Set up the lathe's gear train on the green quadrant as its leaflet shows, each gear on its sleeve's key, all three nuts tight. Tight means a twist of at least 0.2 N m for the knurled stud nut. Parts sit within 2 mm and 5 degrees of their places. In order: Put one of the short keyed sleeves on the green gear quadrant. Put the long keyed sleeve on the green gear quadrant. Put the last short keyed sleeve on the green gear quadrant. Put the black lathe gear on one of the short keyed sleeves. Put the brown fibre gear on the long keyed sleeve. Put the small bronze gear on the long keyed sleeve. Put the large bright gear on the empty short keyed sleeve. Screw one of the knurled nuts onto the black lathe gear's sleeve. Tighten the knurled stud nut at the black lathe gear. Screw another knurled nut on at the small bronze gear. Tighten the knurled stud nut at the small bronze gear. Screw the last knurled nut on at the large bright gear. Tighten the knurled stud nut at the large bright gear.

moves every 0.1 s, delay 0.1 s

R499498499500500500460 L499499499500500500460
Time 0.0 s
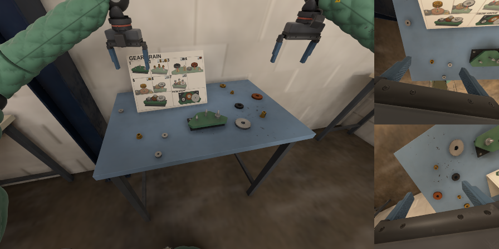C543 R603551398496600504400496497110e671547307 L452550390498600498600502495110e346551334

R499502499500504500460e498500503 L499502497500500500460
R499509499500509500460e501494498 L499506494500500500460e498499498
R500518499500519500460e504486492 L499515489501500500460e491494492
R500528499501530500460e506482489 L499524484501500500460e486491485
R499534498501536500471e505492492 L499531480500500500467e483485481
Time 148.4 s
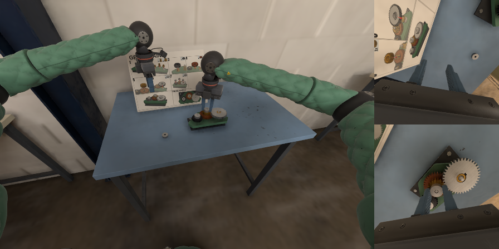C543 R523603388503600495596496471026e638566340 L458579394497600501537502407044e350546337

R501498499500505500500
R501498499500508500500
R501498499500506500500
R501498499500503500500
hold
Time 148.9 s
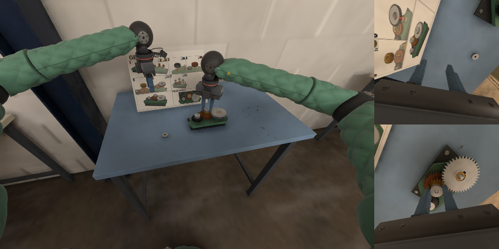C543 R523603388503600495593496464026e638566340 L458579394497600501537502407044e350546337

hold
hold
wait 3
R502498499500505500500
R502497499500509500500
R502497499500507500500
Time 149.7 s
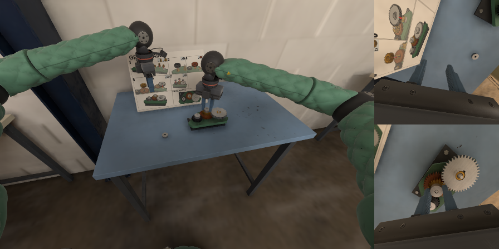C543 R523603388502600495591496460026e639566340 L458579394497600501537502407044e350546337

hold
hold
R502497499500501500514
R502497498500501500509 L501498499500501500500
hold
R501497499 L502499498
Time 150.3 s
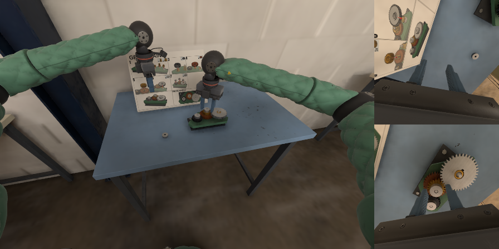C543 R523603388502600494590496456036e639566339 L458578394497600501536502407044e350546337

R500494499 L503501495500497500500
R501489500 L504505490500492500500
R504481507 L508510481501486500500
R509476516e498479503 L512516473501480500500
R516479527e501472501 L514521467500475500500
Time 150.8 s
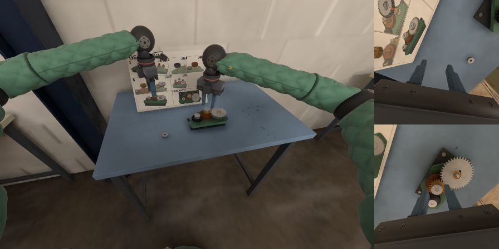C543 R524597391502600494590496456035e638564340 L462582389497600501550502414044e349547336

R522485537 L515524464500471500500
R526489543 L516526462500469500500e500512501
R527490544 L517526462500469500500e503512503
R525489543 L517525462500469500500e504511504
R524490543 L517525462500470499500
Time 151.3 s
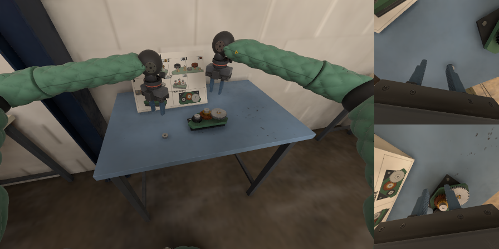C543 R537591412502600494590496456035e640554340 L473597372497600500588503453044e348552336

R524489541 L514519467500473499500
R526488542 L513516471499476500500
R527488543 L510512478499483500500
R526489542 L506507486500490500500
R523491538 L502502493
